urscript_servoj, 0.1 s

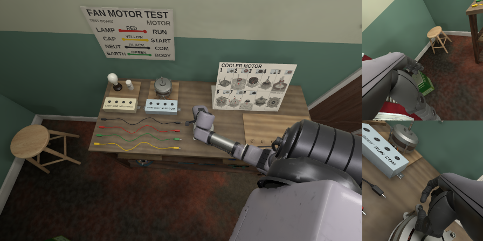R joints -16 16 88 -19 -54 68, 349 -453 76, -1 0 -100, 62 -79 -1, 7, tips 15 31 108, 22 62 109, 5 44 73, -11 41 65, -27 38 59. L joints -52 49 123 -4 -37 59, 265 414 198, 0 0 -100, -99 -14 0, 96, tips 15 12 123, 26 -105 124, 5 -106 125, -16 -106 122, -40 -102 103. Torso joints 662. Base. Head -57 65. Camera 193 -51 953, 23 -35 -91, -84 -54 0
servoj([-0.2752, 0.2800, 1.5412, -0.3393, -0.9417, 1.1838]) # right
rq_move(237) # right
set_thumb([0.015, 0.031, 0.108]) # right
set_index([0.022, 0.062, 0.109]) # right
set_middle([0.005, 0.044, 0.073]) # right
set_ring([-0.011, 0.041, 0.065]) # right
set_little([-0.027, 0.038, 0.059]) # right
servoj([-0.9126, 0.8599, 2.1422, -0.0630, -0.6492, 1.0229]) # left
rq_move(0) # left
set_thumb([0.015, 0.012, 0.123]) # left
set_index([0.026, -0.105, 0.124]) # left
set_middle([0.005, -0.106, 0.125]) # left
set_ring([-0.016, -0.106, 0.122]) # left
set_little([-0.040, -0.102, 0.103]) # left
set_torso([0.662])
set_base([0.000, 0.000, 0.0000])
set_head([-0.9954, 1.1344])

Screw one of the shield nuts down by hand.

servoj([-0.3532, 0.4063, 1.5909, 0.0025, -0.6750, 0.6696]) # right
rq_move(236) # right
set_index([0.023, 0.061, 0.109]) # right
set_middle([0.005, 0.044, 0.074]) # right
set_ring([-0.012, 0.040, 0.066]) # right
servoj([-0.9106, 0.8550, 2.1425, -0.0635, -0.6509, 1.0178]) # left
